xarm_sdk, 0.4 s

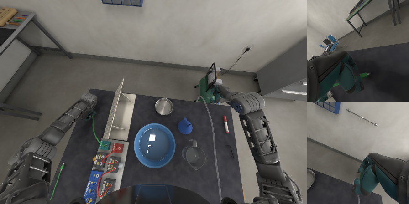R 469 -347 290, 4 16 -99, 97 -24 0, 12, tips 17 28 107, 17 66 107, 7 44 74, -10 41 66. L 405 498 42, -12 -9 -99, 60 -80 0, 11, tips 18 -28 107, 17 -66 108, 6 -43 74, -10 -40 66. Base. Head 0 69. Camera 216 0 855, 36 0 -93, 0 -100 0
right.set_servo_cartesian([469.2, -347.4, 289.9, 179.8, -9.4, 75.9])
right.set_gripper_position(107)
right.move_thumb(17.3, 27.9, 106.6)
right.move_index(17.3, 66.3, 107.4)
right.move_middle(6.5, 43.6, 74.2)
right.move_ring(-10.2, 40.5, 65.7)
left.set_servo_cartesian([404.6, 497.5, 42.0, -179.9, 8.3, 37.2])
left.set_gripper_position(101)
left.move_thumb(17.6, -28.1, 106.6)
left.move_index(17.4, -65.6, 107.7)
left.move_middle(6.3, -43.5, 74.3)
left.move_ring(-10.2, -40.2, 66.5)
base.move(0.0, 0.0, 0.0)
head.move(0.0, 68.7)

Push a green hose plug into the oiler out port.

right.set_servo_cartesian([469.3, -347.5, 290.2, 179.8, -9.4, 75.9])
right.set_gripper_position(102)
right.move_thumb(17.3, 28.0, 106.6)
right.move_index(17.2, 66.2, 107.3)
right.move_middle(6.5, 43.7, 74.3)
right.move_ring(-10.2, 40.7, 64.9)
left.set_servo_cartesian([402.7, 494.7, 14.2, -180.0, 12.1, 37.4])
left.set_gripper_position(104)
left.move_thumb(17.6, -27.5, 106.4)
left.move_index(17.3, -65.3, 107.6)
left.move_middle(6.3, -43.8, 73.8)
left.move_ring(-10.2, -40.2, 66.6)
